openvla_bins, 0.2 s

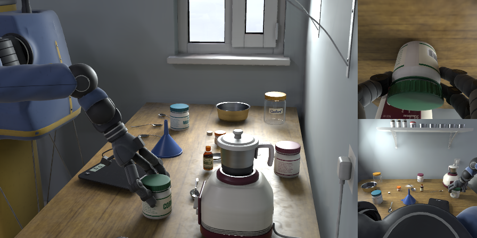R -61 194 1217, 55 83 11, 26 -30 92, 70, tips 0 -49 176, 15 44 178, -15 42 178. Base. Camera 618, -2 -95 -30

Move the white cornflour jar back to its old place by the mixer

128 128 128 128 128 128 93 128 118 130 128 136 130 128 136 130 128 128 128
